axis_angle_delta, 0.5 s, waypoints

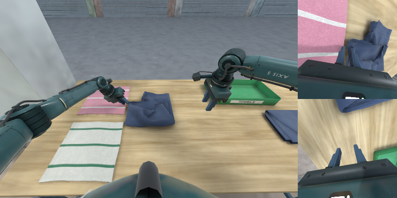R 484 -256 982, 10 1 -100, 100 -1 10, 40. L 648 148 837, 25 -47 -85, -13 -88 45, 16. Base. Head 0 42. Camera 113 0 1347, 74 0 -67, 0 -100 0

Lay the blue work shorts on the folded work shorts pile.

right position: 0.2 0.9 -0.1; rotation: -0.01 0.00 -1.00 1.0
left position: -0.1 0.5 0.6; rotation: 0.95 -0.06 -0.32 1.3; gripper: 1.9
base: 0.0 0.0 0.0
